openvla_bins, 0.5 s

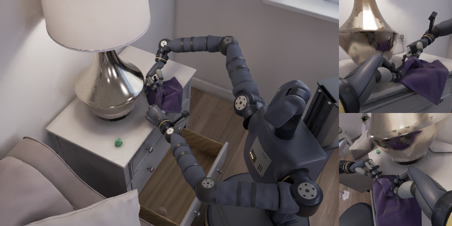R -51 -114 1739, 32 95 1, -94 32 -14, 0, tips 18 43 123, 26 52 126, 6 45 124, -14 103 120, -22 42 51. L -57 -18 1678, -2 -17 99, 75 65 13, 0, tips 14 -42 126, 25 -48 125, 6 -52 127, -10 -43 56, -22 -42 51. Camera 2007, 1 -66 -75

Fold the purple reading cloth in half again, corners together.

128 128 128 128 128 128 0 128 128 128 128 128 128 128 128 128 134 121 132 128 128 128 128 128 128 128 128 128 0 128 128 128 128 128 128 128 128 128 128 128 128 128 128 128
